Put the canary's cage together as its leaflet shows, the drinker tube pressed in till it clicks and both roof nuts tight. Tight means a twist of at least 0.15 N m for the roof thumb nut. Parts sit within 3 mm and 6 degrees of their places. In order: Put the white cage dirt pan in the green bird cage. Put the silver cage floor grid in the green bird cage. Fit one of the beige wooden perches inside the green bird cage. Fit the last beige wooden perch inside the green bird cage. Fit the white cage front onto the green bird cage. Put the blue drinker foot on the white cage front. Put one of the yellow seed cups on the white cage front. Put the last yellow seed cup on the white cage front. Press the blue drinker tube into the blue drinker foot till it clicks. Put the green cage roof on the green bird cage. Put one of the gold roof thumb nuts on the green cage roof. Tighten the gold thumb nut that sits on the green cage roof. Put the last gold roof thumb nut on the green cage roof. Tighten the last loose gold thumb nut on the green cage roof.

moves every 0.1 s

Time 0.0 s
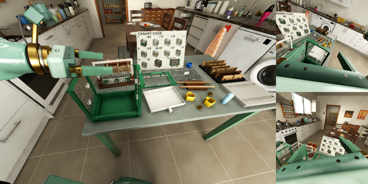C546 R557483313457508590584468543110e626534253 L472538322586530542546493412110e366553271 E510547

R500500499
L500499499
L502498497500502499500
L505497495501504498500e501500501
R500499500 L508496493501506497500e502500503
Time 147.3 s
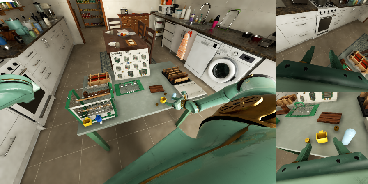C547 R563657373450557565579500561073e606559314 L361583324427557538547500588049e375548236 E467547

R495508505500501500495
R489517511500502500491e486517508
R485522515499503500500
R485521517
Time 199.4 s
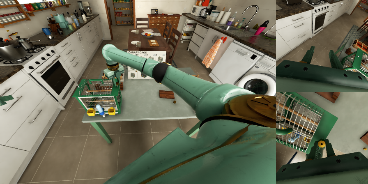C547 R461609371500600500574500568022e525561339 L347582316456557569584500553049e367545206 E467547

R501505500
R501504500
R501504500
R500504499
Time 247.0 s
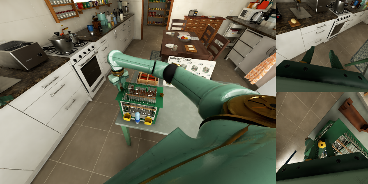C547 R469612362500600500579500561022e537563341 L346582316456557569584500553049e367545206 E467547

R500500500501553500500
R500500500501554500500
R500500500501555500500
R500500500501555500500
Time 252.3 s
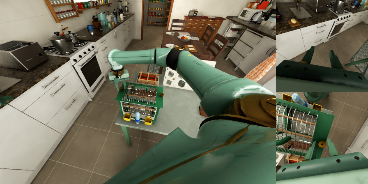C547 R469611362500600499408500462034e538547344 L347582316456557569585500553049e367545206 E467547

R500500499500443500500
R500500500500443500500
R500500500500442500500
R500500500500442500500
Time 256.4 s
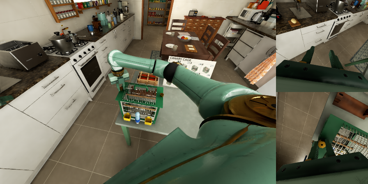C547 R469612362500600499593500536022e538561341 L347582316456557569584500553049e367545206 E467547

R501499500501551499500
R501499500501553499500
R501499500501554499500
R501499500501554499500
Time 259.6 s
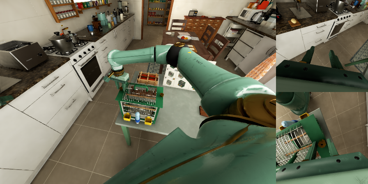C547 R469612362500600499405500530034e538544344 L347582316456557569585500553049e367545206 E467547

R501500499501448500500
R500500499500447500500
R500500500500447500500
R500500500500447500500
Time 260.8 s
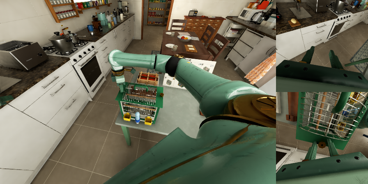C547 R469612362499600498539499408034e539555343 L347582316456557569585500553049e367545206 E467547

R500499499500447500500
R501500499500448501500
R500500499500448501500
R501500500501447501500
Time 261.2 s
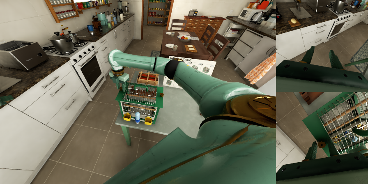C547 R469612362499600498592500460034e538559342 L347582316456557569585500553049e367545206 E467547

R500499500501447500500
R501500499500448500500
R500500499500447500500
R500500500500447501500
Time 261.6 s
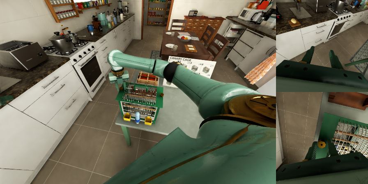C547 R469612362500600498594500535034e538562341 L347582316456557569584500553049e367545206 E467547

R500500500500453501500
R501499500500464500500
R501500499500476500500
R500500499500489500500
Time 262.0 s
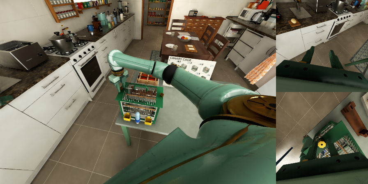C547 R469612362501600498562501578034e537564340 L347582316456557569584500553049e367545206 E467547

hold
hold
R501499500500500500481
hold
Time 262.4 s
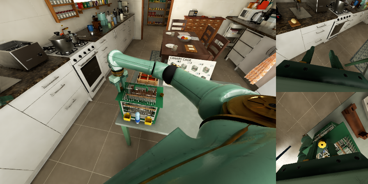C547 R469612362501600499560501580022e537564340 L347582316456557569584500553049e367545206 E467547

hold
hold
R500499500500509500500
R500499500500527500490
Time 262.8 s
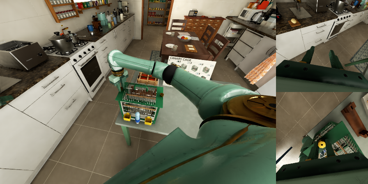C547 R469612362501600499567501574022e537564340 L347582316456557569584500553049e367545206 E467547

R500499500500543500500
R500499500500552500500
R500499500500554500500
R500499500500555499500
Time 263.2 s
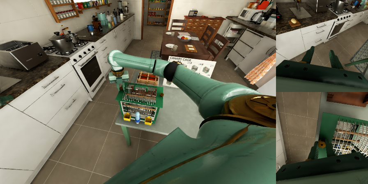C547 R469612362500600498600501510022e538561341 L347582316456557569584500553049e367545206 E467547

R501499500500555499500
R501499500500555499500
R501499500500555499500
R501499500500555499500
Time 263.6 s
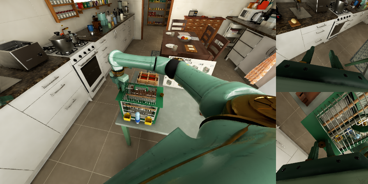C547 R469612362499600499577500436022e539558342 L347582316456557569584500553049e367545206 E467547

R501499500500555499500
R501499500500555499500
R501499500499555499500
R501498500499555499500
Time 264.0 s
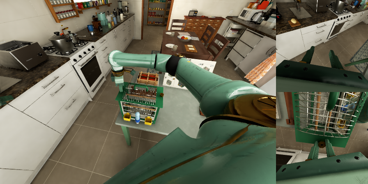C547 R469612362498600499508500400022e539554343 L347582316456557569584500553049e367545206 E467547

R502498500499555499500
R502498500499555499500
R502498499499555499500
R501498499499555499500
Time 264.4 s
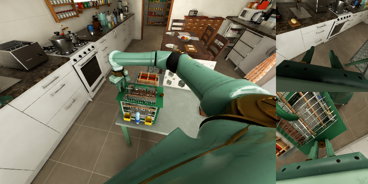C547 R469612362499600500434499425022e539550344 L347582316456557569584500553049e367545206 E467547

R501498499499555499500
R501498499499555499500
R501498499500555500500
R501498499500555500500
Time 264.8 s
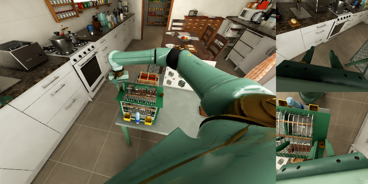C547 R469612362500600500401500485022e539546344 L347582316456557569584500553049e367545206 E467547

R501498499500555500500
R501498499500555499500
R501498499500550499500
R500498499500541500500
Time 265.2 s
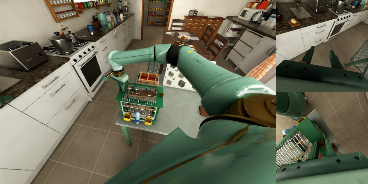C547 R469612362500600500418500558022e538542344 L347582316456557569584500553049e367545206 E467547

R500498499500527500500
R500498499500513500500
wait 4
R500497499
R499496499
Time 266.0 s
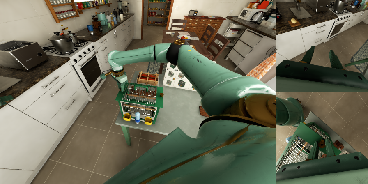C547 R469612362500600500435500576022e537541344 L347582316456557569585500553049e367545206 E467547

hold
hold
R500499499
hold
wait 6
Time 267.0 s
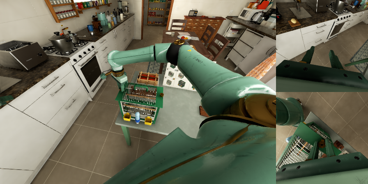C547 R469612362500600500435500576022e537541344 L347582316456557569584500553049e367545206 E467547

R500499500500500500514
R500499500500500500512
hold
R501500499
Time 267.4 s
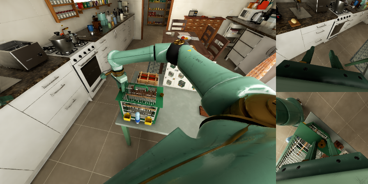C547 R469612362500600500435500576034e537541345 L347582316456557569584500553049e367545206 E467547

R501500499500497500500
R500498499500481500500
R500497499500463500500
R500498499500452500500
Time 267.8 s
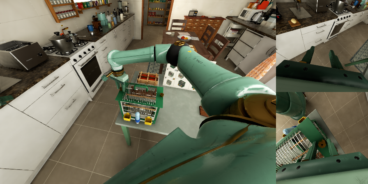C547 R469612362500600500413500549034e538542345 L347582316456557569585500553049e367545206 E467547

R500499500500448500500
R500500500500448499500
R501499500500448499500
R501500499500447500500
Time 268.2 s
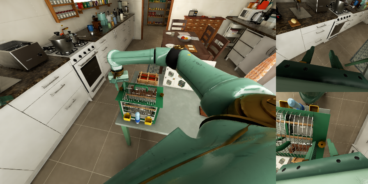C547 R469611362501600500403500476034e538546344 L347582316456557569585500553049e367545206 E467547

R500500500500447500500
R500500500500447500500
R500499500500448500500
R501500499499448500500
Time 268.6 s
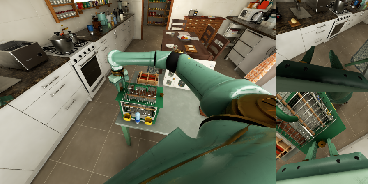C547 R469611362500600500447500415034e539550344 L347582316456557569585500553049e367545206 E467547

R501500499500447500500
R500500499500447500500
R500500500500447500500
R500500500500448500500
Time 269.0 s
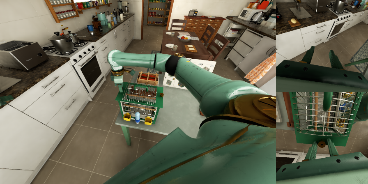C547 R469612362500600499520499402034e539554343 L347582316456557569584500553049e367545206 E467547

R500499499500448500500
R500500499500447500500
R500500500500447500500
R501500500500447500500
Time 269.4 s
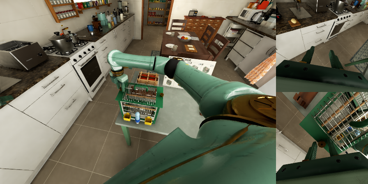C547 R469612362500600499582499443034e538557342 L347582316456557569584500553049e367545206 E467547

R501499500500448500500
R501500499500448500500
R500500499500447501500
R500500499500447501500
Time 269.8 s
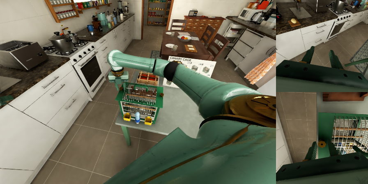C547 R469612362500600499599500516034e538561341 L347582316456557569585500553049e367545206 E467547

R500500500500449500500
R500500500500459500500
R500500500500471500500
R500499500500485500500
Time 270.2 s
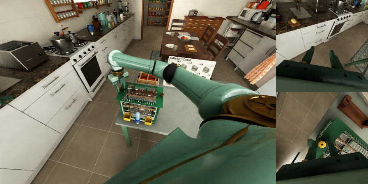C547 R469612362500600499577500563034e537563341 L347582316456557569584500553049e367545206 E467547

hold
R501499499
R501499499500500500466
hold
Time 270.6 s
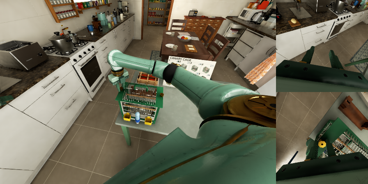C547 R469612362500600499576500565026e537563340 L347582316456557569585500553049e367545206 E467547

R500500500
hold
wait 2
R500500500500520500500
R500500500501540500500
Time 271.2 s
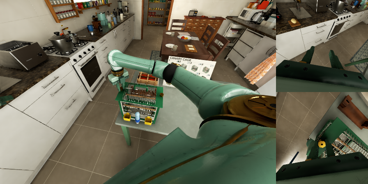C547 R469612362500600499582500557022e537563341 L347582316456557569584500553049e367545206 E467547

R500500500501551500500
R500500500501554500500
R500500500501557499500
R500500500501557499500
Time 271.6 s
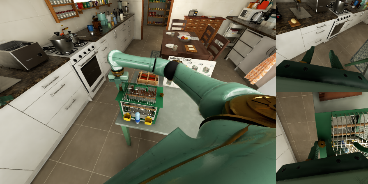C547 R469612362500600499599500484022e538559342 L347582316456557569584500553049e367545206 E467547

R501499500501557499500
R501499500501557499500
R501499500501557499500
R501499500500557499500
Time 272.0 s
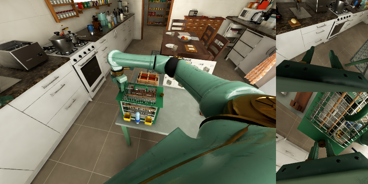C547 R469612362500600500555500417022e539555343 L347582316456557569584500553049e367545206 E467547

R501499500500557499500
R501499499500557499500
R501499499500557499500
R501499499500556499500
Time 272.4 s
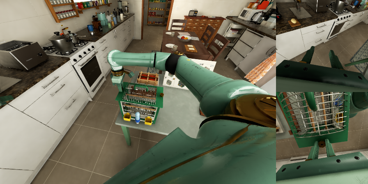C547 R469612362500600499486499401022e539552343 L347582316456557569584500553049e367545206 E467547

R501499499500550499500
R501499499500542499500
R501499499500534499500
R501499499500529499500
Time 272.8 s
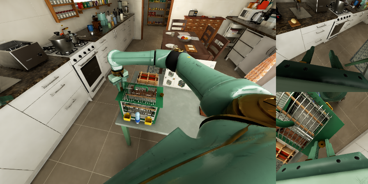C547 R469612362500600499423499436022e538548344 L347582316456557569584500553049e367545206 E467547

R501499499500527499500
R501499498500527499500
R501499498500527499500
R501499498500526499500
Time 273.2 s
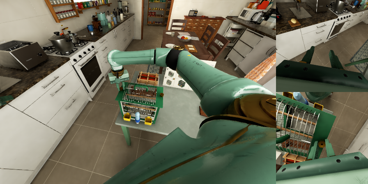C547 R469612362500600499405500470022e538547344 L347582316456557569584500553049e367545206 E467547

R501499498500526499500
R501499498500526499500
R500499498500526499500
R500499498500525499500
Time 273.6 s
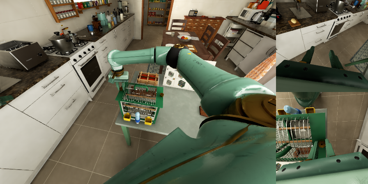C547 R469612362500600499400500507022e538545344 L347582316456557569584500553049e367545206 E467547

R500499498500520499500
R500499499500492500500
hold
hold
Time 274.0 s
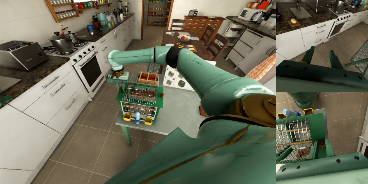C547 R469612362500600499400500510022e538545344 L347582316456557569584500553049e367545206 E467547

hold
hold
R500499499500501500500
R500499499500503500500
R500499499500505500500
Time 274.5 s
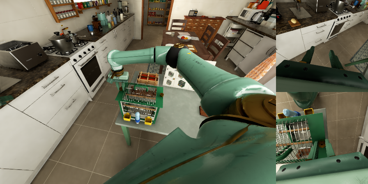C547 R469612362500600499401500511022e538544344 L347582316456557569584500553049e367545206 E467547

R500499499500506500500
hold
hold
hold
